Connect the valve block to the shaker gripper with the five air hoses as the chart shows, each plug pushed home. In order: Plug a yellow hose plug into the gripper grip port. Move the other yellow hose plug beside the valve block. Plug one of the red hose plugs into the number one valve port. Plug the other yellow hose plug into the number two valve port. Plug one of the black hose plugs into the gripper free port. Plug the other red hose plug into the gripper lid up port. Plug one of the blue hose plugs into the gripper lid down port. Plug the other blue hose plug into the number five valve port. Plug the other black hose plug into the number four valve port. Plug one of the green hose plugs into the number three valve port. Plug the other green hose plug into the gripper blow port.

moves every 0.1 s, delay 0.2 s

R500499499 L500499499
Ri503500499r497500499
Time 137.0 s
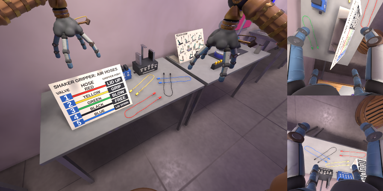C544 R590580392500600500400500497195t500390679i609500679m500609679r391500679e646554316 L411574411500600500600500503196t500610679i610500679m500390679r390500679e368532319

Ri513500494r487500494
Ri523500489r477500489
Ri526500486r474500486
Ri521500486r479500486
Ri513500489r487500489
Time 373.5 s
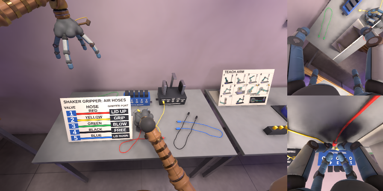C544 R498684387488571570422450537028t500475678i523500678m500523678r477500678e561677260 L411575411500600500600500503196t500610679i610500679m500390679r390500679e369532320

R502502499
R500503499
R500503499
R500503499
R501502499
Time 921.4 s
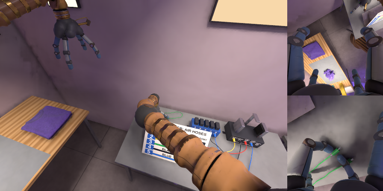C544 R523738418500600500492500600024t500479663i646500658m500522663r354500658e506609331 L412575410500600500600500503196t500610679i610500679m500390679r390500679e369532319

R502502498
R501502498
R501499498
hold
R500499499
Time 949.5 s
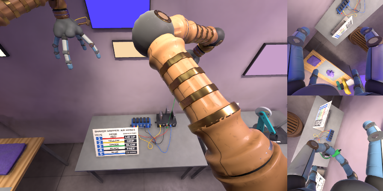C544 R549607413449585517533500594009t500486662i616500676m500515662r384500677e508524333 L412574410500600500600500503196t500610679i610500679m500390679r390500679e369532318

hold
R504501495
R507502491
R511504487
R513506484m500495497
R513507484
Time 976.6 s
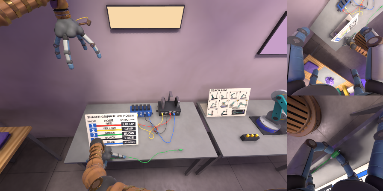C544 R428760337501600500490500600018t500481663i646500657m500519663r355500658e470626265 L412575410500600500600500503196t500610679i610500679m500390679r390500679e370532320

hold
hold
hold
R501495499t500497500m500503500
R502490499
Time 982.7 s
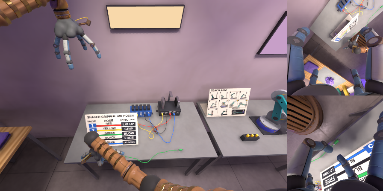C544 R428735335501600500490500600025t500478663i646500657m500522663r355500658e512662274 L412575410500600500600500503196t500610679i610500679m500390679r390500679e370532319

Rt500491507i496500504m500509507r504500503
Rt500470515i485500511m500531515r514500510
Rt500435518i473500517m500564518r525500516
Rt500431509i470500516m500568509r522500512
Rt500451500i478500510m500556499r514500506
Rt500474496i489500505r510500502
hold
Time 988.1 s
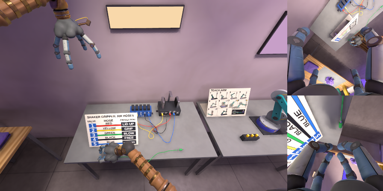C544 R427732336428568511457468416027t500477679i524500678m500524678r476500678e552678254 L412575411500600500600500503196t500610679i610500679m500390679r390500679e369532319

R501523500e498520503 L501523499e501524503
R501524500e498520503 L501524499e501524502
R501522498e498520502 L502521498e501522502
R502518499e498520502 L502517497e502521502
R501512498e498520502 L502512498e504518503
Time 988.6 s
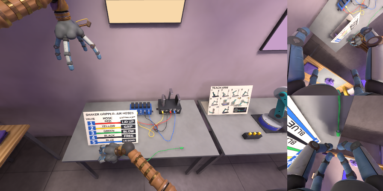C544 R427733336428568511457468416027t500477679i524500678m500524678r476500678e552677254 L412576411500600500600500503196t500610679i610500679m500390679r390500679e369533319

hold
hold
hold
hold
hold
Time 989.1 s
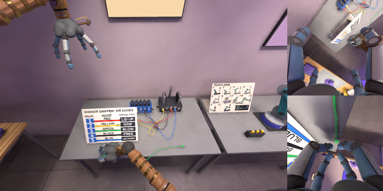C544 R427731336428568511457468416027t500477679i524500678m500524678r476500678e552678254 L412574411500600500600500503196t500610679i610500679m500390679r390500679e369532319

R500500499
R500501499
R500502499500499500500
R501503499
R501504499500499499500
R501505499
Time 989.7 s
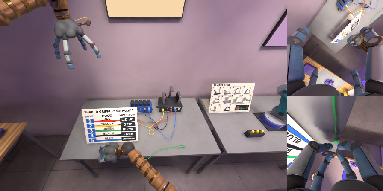C544 R427732336428568511457468415027t500477679i524500678m500524678r476500678e552677255 L412575411500600500600500503196t500610679i610500679m500390679r390500679e369532320

R500505499
R500504500501499500500
R501503500
R501504499
R501504498
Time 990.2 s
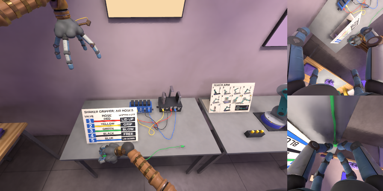C544 R427735336428569510458469415027t500477679i524500678m500524678r476500678e551677255 L412575411500600500600500503196t500610679i610500679m500390679r390500679e369532320

R501503499
R501502499
Ri503499502
hold
Ri505498503
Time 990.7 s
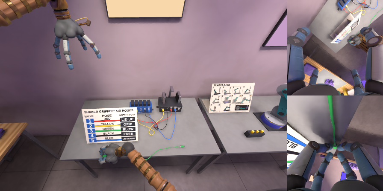C544 R427737336428569510459469414027t500477679i521501677m500524678r476500678e551677255 L412575411500600500600500503196t500610679i610500679m500390679r390500679e369532320

Ri505497503
Ri506497503
R501501499501500501500i506497503
R501501499502500502500i507496503
R502501498502500502500i508496504
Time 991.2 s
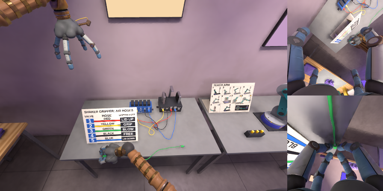C544 R427737336428569510459469414028t500477679i521501678m500524678r476500678e551677255 L412575411500600500600500503196t500610679i610500679m500390679r390500679e369532320

R502502498503500502500
R502502498503500502500i508496504
R502502497503500502500i509496504
R501503498503499502500
R502503498504499502500i510495504
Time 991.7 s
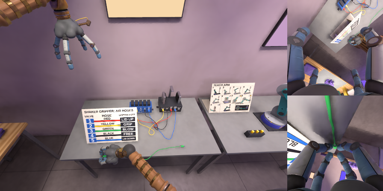C544 R427737335426566513460471413028t500477679i521501678m500524678r476500678e553678253 L412575411500600500600500503196t500610679i610500679m500390679r390500679e369532320

R502502498504500502500i508496503
R502500499503500502500
R502500499502500502500i500498500
Ri498499499
Ri497499498
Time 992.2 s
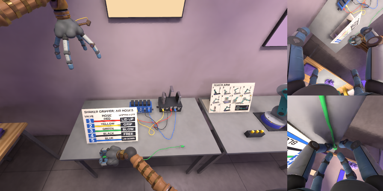C544 R427738335424563515462475411028t500477679i530498682m500524678r476500678e555678251 L412575411500600500600500503196t500610679i610500679m500390679r390500679e369532320

Ri496500498
Ri495500498
Rt500499500i495500498
R501499499500499500500i494500498
R500499499499498500500
R500499498498497500500i495500498
R501499498498497500500t500499501
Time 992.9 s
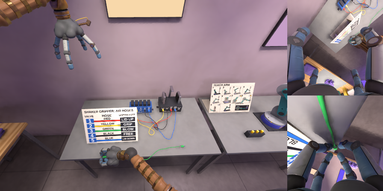C544 R427738335423562515462475411028t500476679i526499680m500524678r476500678e555678251 L412575411500600500600500503196t500610679i610500679m500390679r390500679e369532320

R501499498498498500500
R501499498498498500500
hold
Ri501500500
Rt500501500
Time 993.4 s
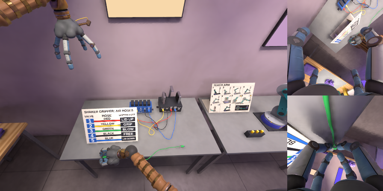C544 R427738334422562509466472410028t500476679i522500678m500524678r476500678e554678253 L412575411500600500600500503196t500610679i610500679m500390679r390500679e369532320

Ri502500501
hold
hold
Rt500499500
hold
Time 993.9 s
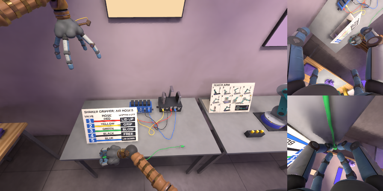C544 R427738334422562509467472410027t500477679i524500679m500524678r476500678e554678253 L412575411500600500600500503196t500610679i610500679m500390679r390500679e369532320

Rt500505500i495500500m500496501r504500501
R501500499500500501500t500505500
R501501499500500502500t500503500i497500500m500495500r505500500
R501501499499500502500i497499499m500498499r502500499
Rt500504498i493499496m500495497r505500497
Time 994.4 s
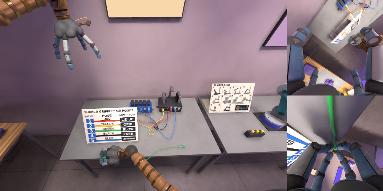C544 R427738334422562509467471410021t500480679i522501680m500521680r479500679e554678253 L412575411500600500600500503196t500610679i610500679m500390679r390500679e369532320

Rt500507496i488498494m500491495r509500495
Rt500507496i488498494m500491495r509500495
Ri489496495
Rt500503499i494494497m500501500r499501500
Rt500501499i497494498m500504502r496501502
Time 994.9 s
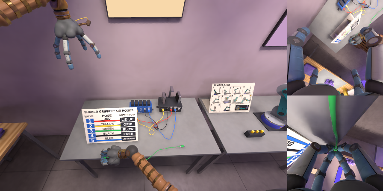C544 R427739334421561509467470410010t500482678i519504678m500512675r488499675e554678253 L412575411500600500600500503196t500610679i610500679m500390679r390500679e369532320

hold
Rt500503499
hold
hold
hold
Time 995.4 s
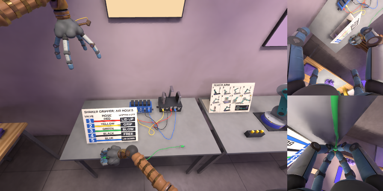C544 R427739334421561509467470410014t500482678i520503678m500515676r485500676e554678253 L412575411500600500600500503196t500610679i610500679m500390679r390500679e369532320

Rt500505498i491494496m500497499r503500499
Rt500506497i489494495m500495498r505500498
hold
Rm500497498r503500498
hold
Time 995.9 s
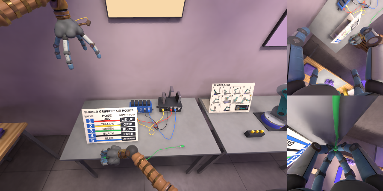C544 R427739334421561509467470410010t500482678i519503678m501512675r488499675e554678253 L412575411500600500600500503196t500610679i610500679m500390679r390500679e369532320

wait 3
Rt500507497i490493495
hold
hold
R501497499
R501495499500500499500
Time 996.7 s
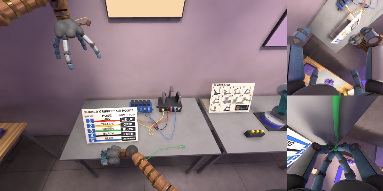C544 R427739334421561509467470410009t500483678i519503678m501511674r489499674e554678253 L412575411500600500600500503196t500610679i610500679m500390679r390500679e369532320

R501493500500500498500
R500492500499501498500
R501492501498501498500
R502493501498501497500t500507496i489492495
R502494504497502497500
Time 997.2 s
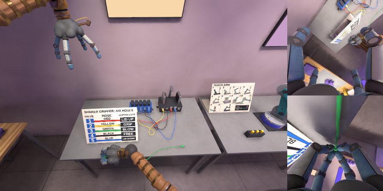C544 R428736334423563508466470411009t500483679i519503678m501511674r489499674e554678253 L412575411500600500600500503196t500610679i610500679m500390679r390500679e369532320

R501494506495502498500
R502495508494502498500
R502496507495502497500
R501497508496502498500
R502498508497502499500
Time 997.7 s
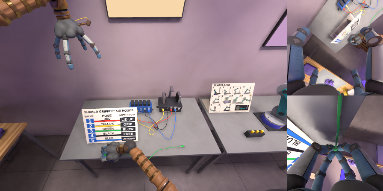C544 R428734337426567506461464415009t500483678i519503679m501511674r489499674e551677256 L412575411500600500600500503196t500610679i610500679m500390679r390500679e369532320

R503499506497502499500
R503499506497502499500
R502499507497502499500
R502499507497502498500
R503498507498502498500
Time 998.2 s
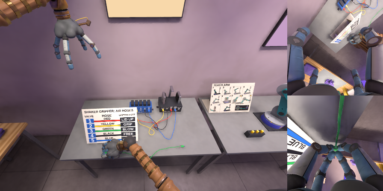C544 R429733341428569504457460419009t500483678i519503679m501511674r489499674e549677259 L412575411500600500600500503196t500610679i610500679m500390679r390500679e369532319

R503498507498502499500
R502499506498502499500
R501499504
R501499501499501500500
hold
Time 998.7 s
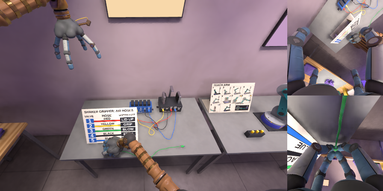C544 R430733345430571504453458423009t500483678i519503679m501511674r489499674e546676262 L412575411500600500600500503196t500610679i610500679m500390679r390500679e369532319

hold
R506496500
R512493502500501501500
R517490505499502502500
R521488506498502502500
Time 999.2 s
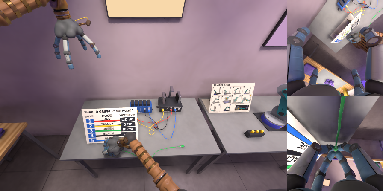C544 R432732346430571504452457424009t500483678i519503679m501511674r489499674e548676262 L412575411500600500600500503196t500610679i610500679m500390679r390500679e369532319

R523488505498502503500
R523489504498502503500t500509495i487492493m499496498r503501498
R523490504498502502500t500510494i484491491m499494497r506501497
R522493504498502502500t500511493i482491489m499492495r508501495
R523494504498504502500t500512493i480490489m498491495r509502495 L501499498
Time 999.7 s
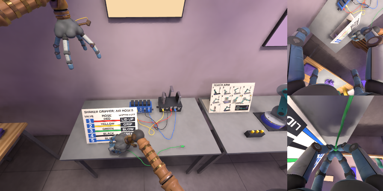C544 R443726349427568505451452427008t500483678i519503679m501510674r489499674e552677259 L412575411500600500600500503196t500610679i610500679m500390679r390500679e369532319

R523494503498505502500t500511493i483491490m498494496r506502496
R523494502498505502500t500509495i484491491m498495497r504502498
R523493503498506502500i484490491
R524493503499506502500t500511494
R525494502499506502500
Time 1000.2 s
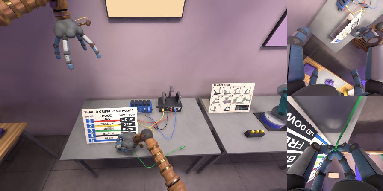C544 R455723352425566509447448433006t500483678i519503678m502509673r491498673e557678254 L412575410500600500600500503196t500610679i610500679m500390679r390500679e369532319

R525495502498506502500
R525496502498506502500
R524496502499506502500
R524496503499506501500
R524497504498507501500
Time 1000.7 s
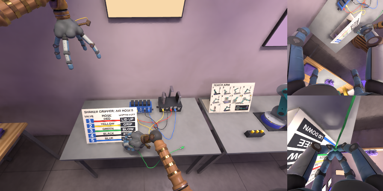C544 R468720353425564516441444442006t500483678i519503678m502509673r491498673e562678247 L412575411500600500600500503196t500610679i610500679m500390679r390500679e369532319

R524499504498508502500
R525499504499510502500
R527499503499511501500
R528500503498511501500
R528500503498511501500
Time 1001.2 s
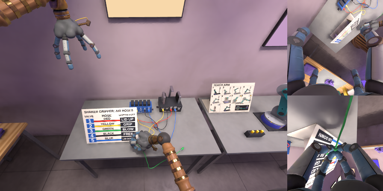C544 R483719357427562527433441455006t500483678i519503678m502509673r491498673e567678238 L412575411500600500600500503196t500610679i610500679m500390679r390500679e369532319

R526500503498511501500e509499489
R524499503499511501500
R521499505499511501500
R520499507498511501500
R516500509498511501500
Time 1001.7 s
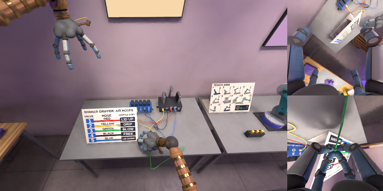C544 R496719359432562539427438471006t500483678i519503678m502509673r491498673e571677231 L411575411500600500600500503196t500610679i610500679m500390679r390500679e369532319

R512501509499511501500
R510500509499511502500
R510499510498511502500
R509500511498511502500
R509500512499511502500
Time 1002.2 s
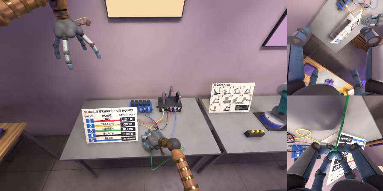C544 R504719365440562550424435489006t500483678i519503678m502509673r491498673e572677228 L411575411500600500600500503196t500610679i610500679m500390679r390500679e369532320

R509501512499511501500
R509500512499511501500
R509500512499511502500i483489490m498494497r506502497
R508500511498511502500i484490491m498495497r505502497
R507499512498511502500
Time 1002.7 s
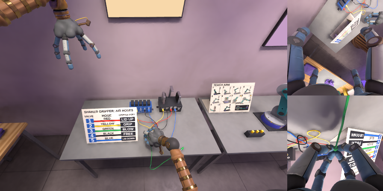C544 R509720373449562560426433507006t500483678i519503678m502509673r491498673e570677229 L411575411500600500600500503196t500610679i610500679m500390679r390500679e369532320

R507498513499511502500
R507498515499510502500
R507498516498508502500
R505499518498507502500
R501500520499507502500
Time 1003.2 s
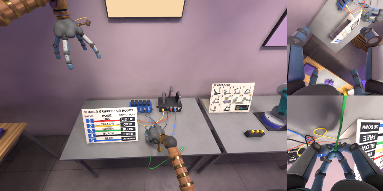C544 R513719381459562567432430523006t500483678i519503678m502508673r491497673e567677232 L412575411500600500600500503196t500610679i610500679m500390679r390500679e369532320

R498500522499507502500
R496500523499507503500i483490490r505503497
R494501523499506503500t500513492i481489488m498492495r508503495
R493500524499506502500t500515492i479489487m498490494r510502494
R492500526498507502500t500514492i478489486m498489493r511502493
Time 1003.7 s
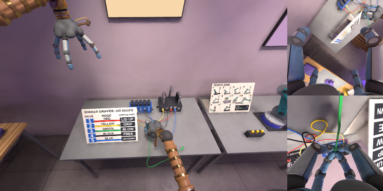C544 R512720394465562570439428533006t500483678i519503678m502508673r491498673e563678242 L412575411500600500600500503196t500610679i610500679m500390679r390500679e369532319

R492501525498507503500
R493501520499505502500
R495500513500504501500
R498499505500502501500
Rt500511494i481488489m497493496r506503496
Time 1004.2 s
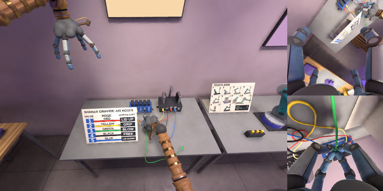C544 R507721407470563572447427542005t500483678i518503678m503508673r493497672e558678256 L412575410500600500600500503196t500610679i610500679m500390679r390500679e369532319

Rt500509495i485490491m497496498r503503498
hold
Rt500510494
R500499501t500512493
R500498504
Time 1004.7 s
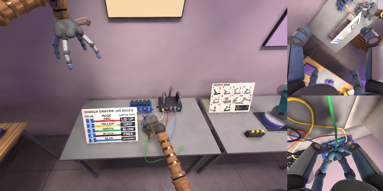C544 R507721408470563572447426542006t500483678i519503678m503508673r492497673e558678256 L412575410500600500600500503196t500610679i610500679m500390679r390500679e369532319

R499499508500501500500
R498500511t500511494
R496501513500501501500
R496502514500502501500
R496503513
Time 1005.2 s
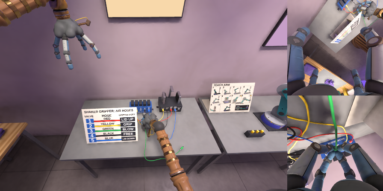C544 R506721412471562572448426543006t500483678i519503678m503508673r492497673e557677260 L412575410500600500600500503196t500610679i610500679m500390679r390500679e369532319

R495502513500501500500
R495502513500501500500
R496502513500501501500
R496503512500501501500
R495503512
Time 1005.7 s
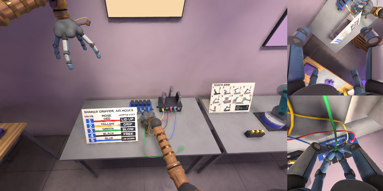C544 R503723420472562573449426544006t500483678i519503678m503508673r492497673e554676268 L412575410500600500600500503196t500610679i610500679m500390679r390500679e369532319

R495503511500501500500t500512493i483490490m497495496r505503496
R496503511t500511494i484490491m497496497r504503497
R495504511
R494505511
R494505508t500512493m498495497r505503497
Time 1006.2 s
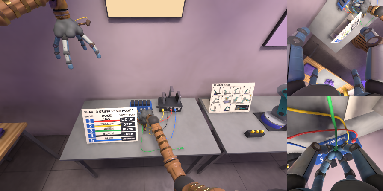C544 R500726428473562573451426545006t500483678i519503678m502508673r491497673e550673277 L412575410500600500600500503196t500610679i610500679m500390679r390500679e369532319

R496503506i481497489m498492495r508503496
R498500504t500511494i483497490m498494497r506503497
R500500500t500510495i484496492m497495498r504503498
Rt500509495
Ri485495492m498495497
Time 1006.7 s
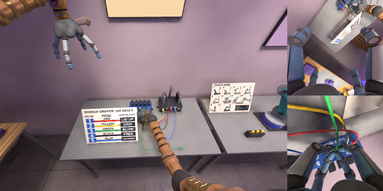C544 R497728432473562573451426545006t500483677i518505678m502509673r492498673e549671281 L412575410500600500600500503196t500610679i610500679m500390679r390500679e369532319

hold
R501499500
R501499501502499500500
R501500503503497501500
R501500503504497501500
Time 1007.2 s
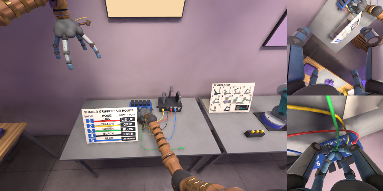C544 R497728432473562574450425545006t500483678i518505678m502509673r491498673e549671281 L412575410500600500600500503196t500610679i610500679m500390679r390500679e369532319

R501499503504497501500
R500500502504497501500
R500499503503497500500
R501499501502498500500
hold
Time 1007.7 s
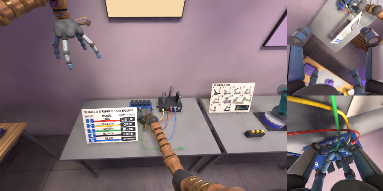C544 R497728434468557576449422536006t500484678i518505678m502509673r491498673e550671281 L412575410500600500600500503196t500610679i610500679m500390679r390500679e369532319

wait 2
R501499499
hold
R501499500
R501499501
R501499501
R501499501
